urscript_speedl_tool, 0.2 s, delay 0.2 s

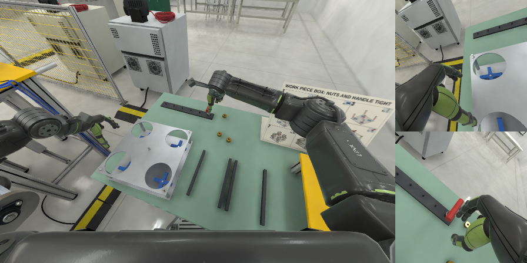R 66 449 518, -6 100 0, 18 1 98, 36, tips 15 22 125, 24 72 126, 7 72 126, -10 40 66, -21 39 60. L -363 446 330, 20 98 -2, 7 -3 -100, 90, tips 15 6 125, 23 -99 126, 6 -99 125, -10 -40 66, -21 -39 60. Base. Head 0 52. Camera 591, 0 79 62, 100 0 0

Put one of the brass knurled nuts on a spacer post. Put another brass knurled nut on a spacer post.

speedl(in_tool([-0.137, 0.150, 0.100, -0.02, -0.07, 0.19]), a=5) # right
rq_move(162) # right
set_thumb([0.000, 0.000, 0.000]) # right
set_index([0.000, 0.000, 0.000]) # right
set_middle([0.000, 0.000, 0.000]) # right
set_ring([0.000, 0.000, 0.000]) # right
set_little([0.000, 0.000, 0.000]) # right
speedl(in_tool([0.000, 0.000, 0.000, 0.00, 0.00, 0.00]), a=5) # left
rq_move(17) # left
set_thumb([0.000, 0.000, 0.000]) # left
set_index([0.000, 0.000, 0.000]) # left
set_middle([0.000, 0.000, 0.000]) # left
set_ring([0.000, 0.000, 0.000]) # left
set_little([0.000, 0.000, 0.000]) # left
set_base([0.000, 0.000, 0.00])
set_head([0.00, 0.00])
